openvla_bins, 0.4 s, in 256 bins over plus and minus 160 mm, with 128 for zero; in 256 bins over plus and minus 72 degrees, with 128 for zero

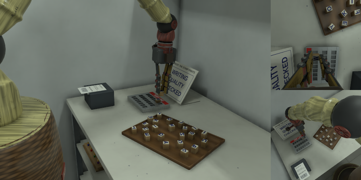R 113 -7 1205, -5 94 34, -89 11 -44, 19. Base. Camera 531, 0 -93 -37

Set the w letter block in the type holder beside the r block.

127 141 135 128 132 130 18 128 128 128
